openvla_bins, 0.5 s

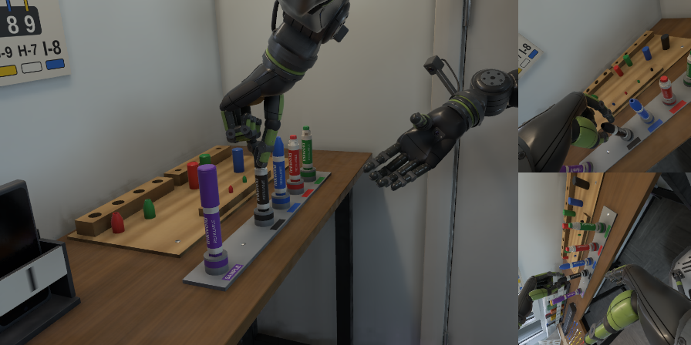R 212 -43 766, -68 19 -71, -44 67 60, 96, tips 15 -12 123, 21 106 124, 4 106 125, -13 107 122, -28 104 102. L 1 -26 705, 6 95 30, 84 11 -53, 0, tips 3 -36 125, 28 -58 125, 7 -44 69, -10 -42 62, -21 -41 56. Camera 1045, -6 -95 -30

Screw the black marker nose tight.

128 128 128 128 128 128 255 128 128 128 128 128 128 128 128 128 128 128 128 128 128 128 128 128 128 128 128 128 21 141 130 127 117 125 127 128 128 128 128 128 128 128 128 128
